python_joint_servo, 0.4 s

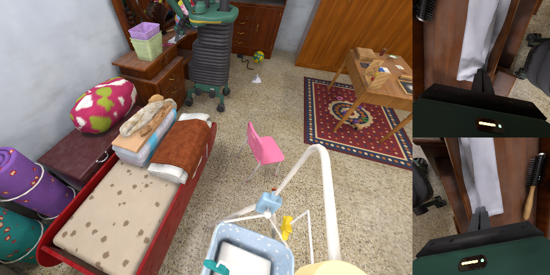R joints -27 67 -12 140 2 -52 -64, 379 -169 801, 47 -3 -88, 88 -6 47, 2. L joints 2 72 31 131 -147 57 60, 393 47 800, 47 -4 -88, -88 6 -47, 2. Torso joints 730. Base. Camera -514 2032 1579, 17 -63 -76, -96 -26 1
right.servo_j([-0.466, 1.167, -0.211, 2.443, 0.042, -0.900, -1.111])
right.gripper.move(0.002)
left.servo_j([0.037, 1.261, 0.535, 2.291, -2.569, 0.999, 1.047])
left.gripper.move(0.002)
torso.move(0.730)
base.move(0.000, 0.000, 0.000)

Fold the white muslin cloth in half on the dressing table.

right.servo_j([-0.466, 1.185, -0.157, 2.479, 0.114, -0.951, -1.131])
right.gripper.move(0.005)
left.servo_j([0.036, 1.275, 0.521, 2.329, -2.608, 1.036, 1.059])
left.gripper.move(0.005)
